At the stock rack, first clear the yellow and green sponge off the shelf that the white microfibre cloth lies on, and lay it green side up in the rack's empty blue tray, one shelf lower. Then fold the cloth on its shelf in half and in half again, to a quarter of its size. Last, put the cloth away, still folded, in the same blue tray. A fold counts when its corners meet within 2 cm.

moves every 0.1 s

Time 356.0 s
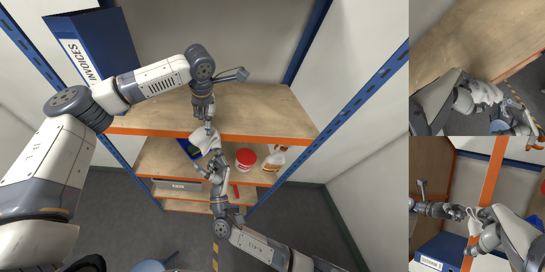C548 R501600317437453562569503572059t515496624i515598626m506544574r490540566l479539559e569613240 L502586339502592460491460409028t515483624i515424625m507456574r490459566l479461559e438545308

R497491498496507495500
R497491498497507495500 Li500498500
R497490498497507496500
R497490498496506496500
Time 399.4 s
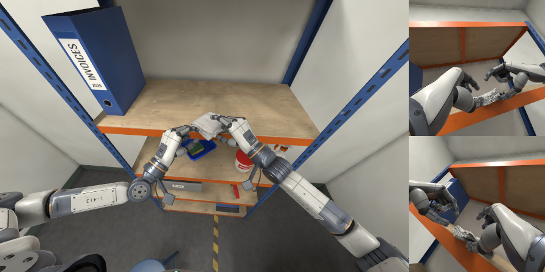C548 R510585335437539567473408528041t515509624i515585626m506544575r490540566l478539559e590597248 L491587329568532566496592460009t515471624i516436625m506457574r491460566l479460559e396577268

hold
hold
hold
L502505500507501498500
L504509499513501496500
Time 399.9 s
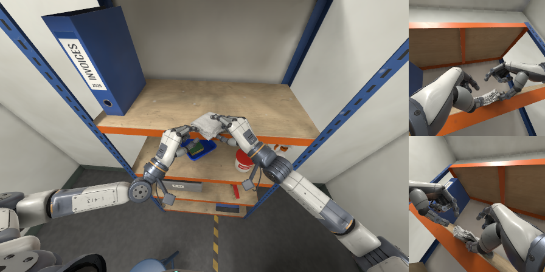C548 R510585335437539567473408528041t515509624i515585626m506544575r490540566l478539559e591597248 L491588329569528567497593464009t515471624i516436625m506457574r491460566l479460559e397579268

L506512498515502495500
L506512498516502494500
L506513497516502494500
L506512498516503495500
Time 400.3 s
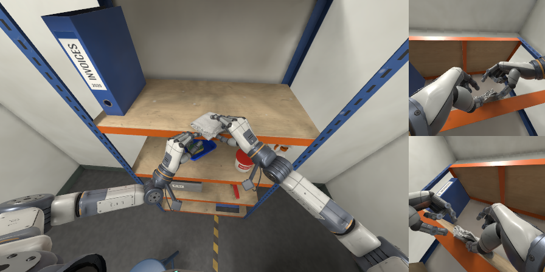C548 R510585335437539567473408528041t515509624i515585626m506544575r490540566l478539559e591597248 L494592328572507569504599486009t515471624i516436625m506457574r491460566l479460559e404587271

L507510500513502496500
L506506502508501497500
L506503504
L506500505
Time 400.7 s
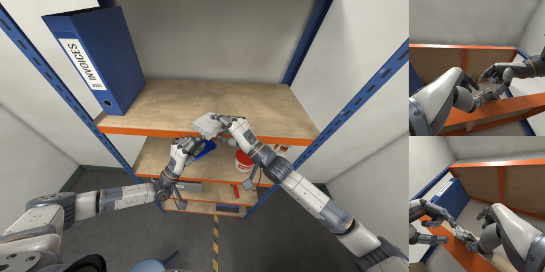C548 R510585335437539567473408528041t515509624i515585626m506544575r490540566l478539559e591597248 L497595329574494567509600499009t515471624i516436625m506457574r491460566l479460559e410592274

L506500506
L506500506
L507500506
L506500506
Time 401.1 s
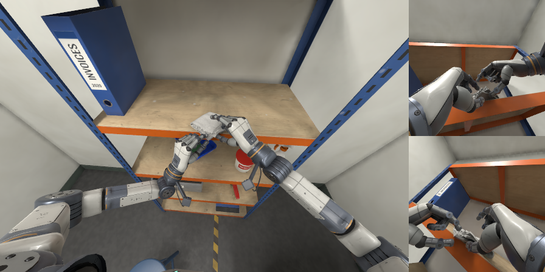C548 R510585335437539567473408528041t515509624i515585626m506544575r490540566l478539559e591597248 L499595331574494567508600499009t515471624i516436625m506457574r491460566l479460559e412593275

hold
L501500501
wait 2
Lt500496500i500503500
hold
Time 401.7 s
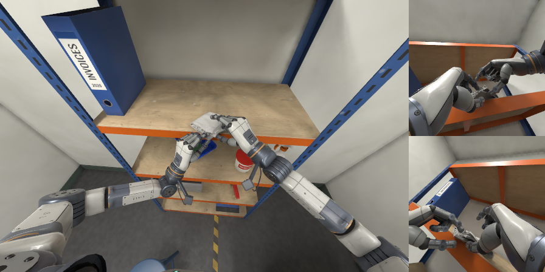C548 R510585335437539567473408528041t515509624i515585626m506544575r490540566l478539559e591597248 L500595332574495567508600499008t515470624i516436625m506457574r491460566l479460559e413593276

Li500503500
Lt500497500i500504500
Lt500497500
Lt500497500i500504500
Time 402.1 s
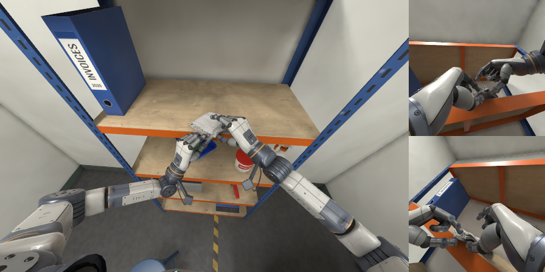C548 R510585335437539567473408528041t515509624i515585626m506544575r490540566l478539559e591597248 L500595332574495567508600499002t515465624i516441625m506457574r491460566l479460559e413593276

Lt500496500i501504500
Li501504500
Lt499496500i500504500
Lt499496500i500504500
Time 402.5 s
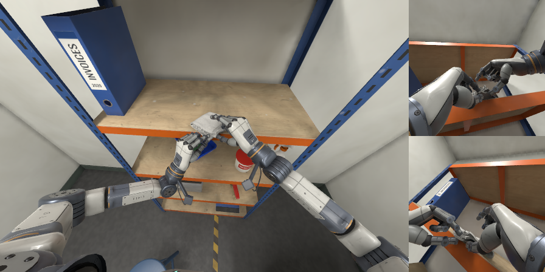C548 R510585335437539567473408528041t515509624i515585626m506544575r490540566l478539559e591597248 L500595332574495567508600499000t515462624i516445626m506457574r491460566l479460559e413593276

Lt500495500i501505500
Lt500494500i501506499
Lt500492499i501507498
Li501507498
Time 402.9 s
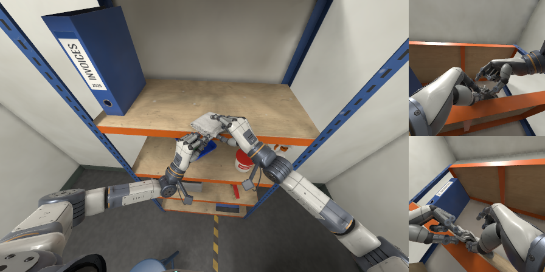C548 R510585335437539567473408528041t515509624i515585626m506544575r490540566l478539559e591597248 L500595332574495567508600499000t515461626i516445626m506457574r491460566l479460559e413593276

Lt500492497i501509497m500500499r499500499
Lt501487495i502515495m500500497r500500497l500500498
Lt502482493i504520493r500500497
Lm500500497r500500497l500500497
